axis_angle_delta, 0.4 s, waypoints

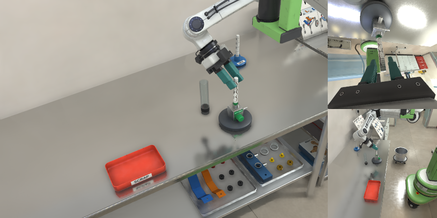R 671 122 176, -63 -32 -71, 45 -89 0, 34. Base. Camera -91 631 856, 73 -24 -65, -40 -91 -12

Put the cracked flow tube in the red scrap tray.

position: 0.0 0.0 0.0; gripper: 1.0
base: 0.0 0.0 0.0
